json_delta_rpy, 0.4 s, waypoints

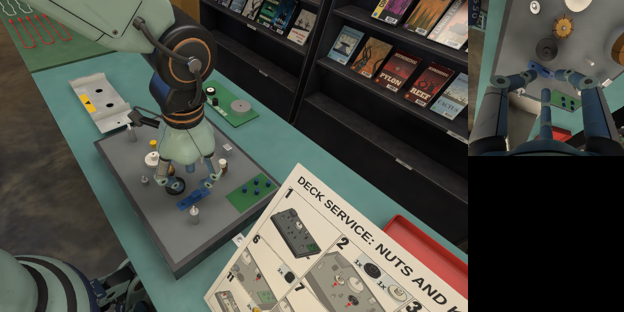R 291 -42 910, 0 0 -100, 100 -8 0, 34, tips 0 -25 147, 21 12 147, -21 12 147. Base. Camera 138 -286 1295, 49 45 -75, 72 -69 6

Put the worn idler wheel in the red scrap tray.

{"arm": {"position": {"x": -3.2, "y": 76.2, "z": -1.8}, "rotation": {"roll": 0.1, "pitch": 0.1, "yaw": 0.1}, "grip": 0.31, "thumb": {"thumb_x": 0.0, "thumb_y": -5.3, "thumb_z": 0.0}, "index": {"index_x": 5.2, "index_y": 2.8, "index_z": -0.1}, "middle": {"middle_x": -5.0, "middle_y": 3.0, "middle_z": 0.1}}}
